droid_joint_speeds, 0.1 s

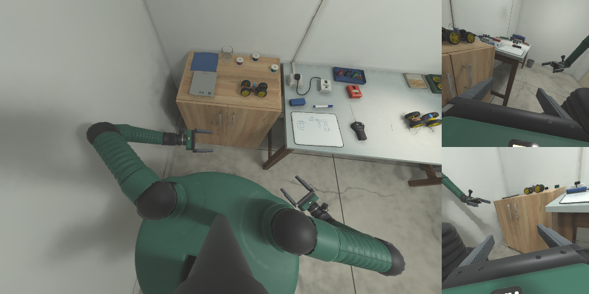R joints 95 99 12 80 33 76 10, 277 -361 748, 67 73 -14, 74 -68 3, 110. L joints 61 86 29 101 38 50 21, 420 142 812, 25 -93 -27, -96 -27 2, 110. Torso joints 668. Base. Camera 87 11 1629, 35 7 -93, 20 -98 0

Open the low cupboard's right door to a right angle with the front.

[0.01, -0.05, -0.02, 0.07, 0.01, -0.01, -0.03, 0.00, 0.00, -0.04, 0.01, 0.06, 0.03, -0.02, -0.01, 0.00, -0.078, 0.000, 0.000, 0.00]
